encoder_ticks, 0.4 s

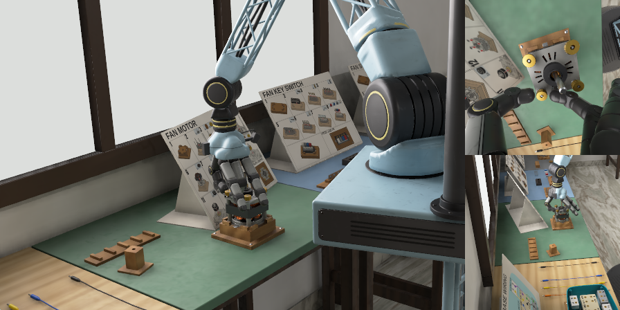R joints 49 40 28 119 -37 30 -137, 566 -245 918, 0 0 -100, -81 58 0, 25, tips 0 -26 158, 30 125 157, 0 23 160, -30 125 157. Torso joints 581. Base. Camera -184 1257 1524, 42 -86 -29, -90 -42 -6
2601,2504,2364,3401,1624,2387,484,25,0,-26,158,30,125,157,0,23,160,-30,125,157,581,0,0,2048

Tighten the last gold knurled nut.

2601,2504,2364,3401,1624,2386,485,15,0,-21,158,30,125,156,0,18,160,-30,124,158,581,0,0,2048
